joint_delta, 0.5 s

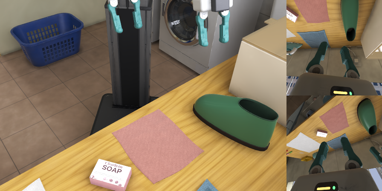R joints -17 44 19 81 -19 35 12, 548 104 1148, 31 21 -93, -49 87 4, 33. L joints 6 39 -8 89 -2 31 12, 580 304 1143, 33 16 -93, -37 93 3, 33. Torso joints 850. Camera 1158 204 1467, -75 -8 -66, -10 99 1

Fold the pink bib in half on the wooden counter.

R430536515435459436463497 L438646425238497536658497
